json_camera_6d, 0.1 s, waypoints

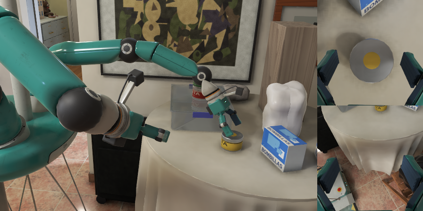R -27 53 697, 42 20 88, 84 28 -47, 96. L 280 90 1121, 52 85 3, -48 32 -82, 96. Camera 573, 2 -93 -38
{"right": {"position": [-0.027, 0.053, 0.697], "rotation": [0.342, -0.938, 0.048, 0.839, 0.282, -0.465], "gripper": 0.096}, "left": {"position": [0.280, 0.090, 1.121], "rotation": [0.703, -0.414, -0.578, -0.481, 0.322, -0.815], "gripper": 0.096}}

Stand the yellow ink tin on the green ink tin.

{"right": {"position": [-0.028, 0.054, 0.696], "rotation": [0.341, -0.939, 0.048, 0.839, 0.281, -0.466], "gripper": 0.096}, "left": {"position": [0.279, 0.120, 1.130], "rotation": [0.703, -0.414, -0.578, -0.481, 0.322, -0.815], "gripper": 0.096}}
